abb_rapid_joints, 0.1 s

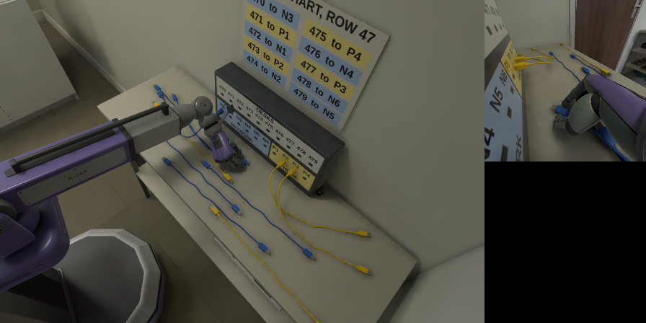R joints -9 83 137 -53 -84 149, 722 -72 19, 56 -32 -77, -49 -87 0, 7, tips 15 29 122, 15 65 123, 6 36 87, -9 32 78, -18 32 70. Torso joints 542. Base. Camera 379 -552 873, 33 46 -82, 85 -52 5
MoveAbsJ [-8.8,82.7,137.3,-52.8,-84.0,148.8], vmax, fine, tool0;
g_MoveTo 6.6;
Set_thumb [15.2,29.2,121.9];
Set_index [15.3,65.5,122.7];
Set_middle [6.3,36.1,86.6];
Set_ring [-8.7,31.8,78.2];
Set_little [-18.3,32.4,70.1];
Set_torso [542.0];
Set_base [0.0,0.0,0.0];

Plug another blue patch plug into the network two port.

MoveAbsJ [-8.9,82.3,137.9,-52.7,-83.8,149.2], vmax, fine, tool0;
g_MoveTo 6.3;
Set_thumb [15.1,29.5,121.9];
Set_index [15.1,65.1,122.8];
Set_middle [6.3,36.1,87.0];
Set_ring [-8.8,31.5,77.5];
Set_little [-17.6,32.3,70.9];
Set_base [0.1,0.1,0.0];
